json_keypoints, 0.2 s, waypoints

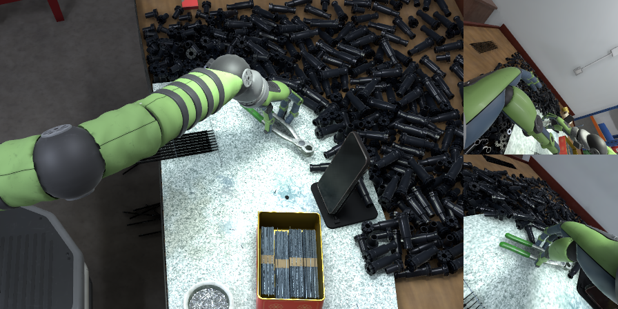R 779 5 797, 0 -1 -100, 88 47 -1, 32, tips 14 44 146, 31 90 146, 8 93 146. L 642 301 999, 36 -93 -12, -92 -38 14, 118, tips 15 27 141, 23 -110 144, 6 -110 144. Camera 577 -937 1921, 8 61 -78, 99 -13 0
{"right": {"points": [779.6, 5.5, 917.5, 756.0, -7.4, 797.7, 802.0, 17.1, 797.3], "thumb": [13.7, 44.3, 145.5], "index": [31.3, 90.0, 146.0], "middle": [8.4, 92.6, 146.0]}, "left": {"points": [599.0, 412.2, 1013.2, 579.1, 275.3, 1008.7, 705.7, 327.1, 989.7], "thumb": [15.1, 27.5, 140.9], "index": [23.2, -110.2, 143.8], "middle": [6.1, -110.3, 143.7]}}

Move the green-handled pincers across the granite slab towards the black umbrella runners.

{"right": {"points": [778.7, 6.3, 914.4, 761.0, -1.8, 794.6, 794.9, 12.9, 794.3], "thumb": [18.8, 73.3, 137.9], "index": [28.7, 73.0, 144.7], "middle": [7.1, 76.7, 144.2]}, "left": {"points": [599.0, 412.1, 1013.2, 579.1, 275.2, 1008.6, 705.7, 327.1, 989.8]}}
